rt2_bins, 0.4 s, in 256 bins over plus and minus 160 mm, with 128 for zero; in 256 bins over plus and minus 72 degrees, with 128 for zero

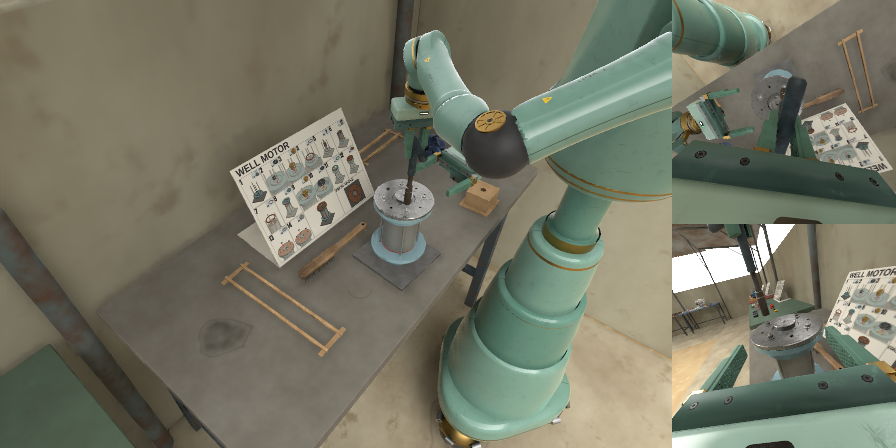R 346 -47 235, 67 74 -3, 74 -67 0, 110. L 402 72 396, 0 0 -100, 92 39 0, 17. Base. Camera 374 871 952, 18 -69 -70, -97 -24 -1

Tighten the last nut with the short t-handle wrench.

0 128 128 128 128 128 128 0 127 131 126 128 128 184 254 128 128 128
